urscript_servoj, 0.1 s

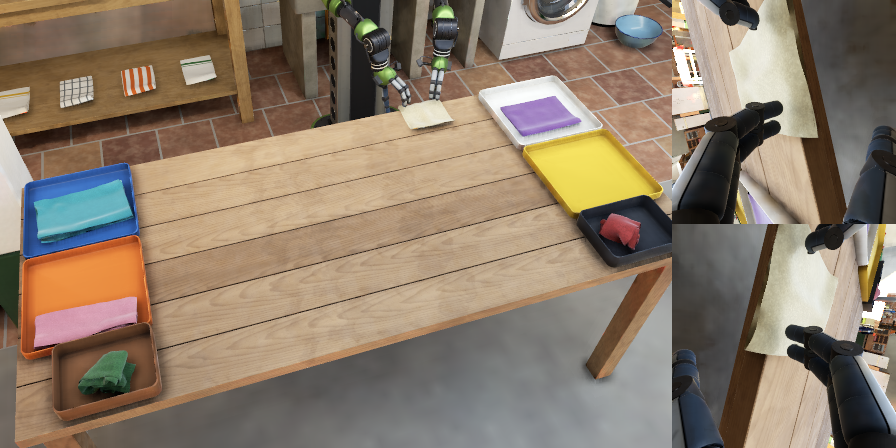R joints -18 -9 88 3 -67 -14, 486 -56 25, 67 41 -62, 53 32 79, 90, tips 0 -97 133, 12 10 147, -12 10 147. L joints -17 -9 88 3 -67 -15, 485 64 24, 67 -41 -62, -53 32 -79, 90, tips 0 97 133, 12 -10 147, -12 -10 147. Torso joints 756. Base. Camera 2135 -850 1393, -64 21 -74, 31 95 0
servoj([-0.3195, -0.1599, 1.5373, 0.0513, -1.1726, -0.2361]) # right
rq_move(74) # right
set_thumb([0.000, -0.097, 0.133]) # right
set_index([0.012, 0.010, 0.147]) # right
set_middle([-0.012, 0.010, 0.147]) # right
servoj([-0.2940, -0.1644, 1.5381, 0.0547, -1.1728, -0.2655]) # left
rq_move(73) # left
set_thumb([0.000, 0.097, 0.133]) # left
set_index([0.012, -0.010, 0.147]) # left
set_middle([-0.012, -0.010, 0.147]) # left
set_torso([0.756])
set_base([0.000, 0.000, 0.0000])

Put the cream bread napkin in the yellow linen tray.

servoj([-0.3193, -0.1517, 1.5089, 0.0508, -1.1535, -0.2371]) # right
set_thumb([0.000, -0.097, 0.132]) # right
servoj([-0.2945, -0.1564, 1.5096, 0.0546, -1.1533, -0.2659]) # left
rq_move(74) # left
set_thumb([0.000, 0.097, 0.132]) # left
set_middle([-0.012, -0.009, 0.147]) # left
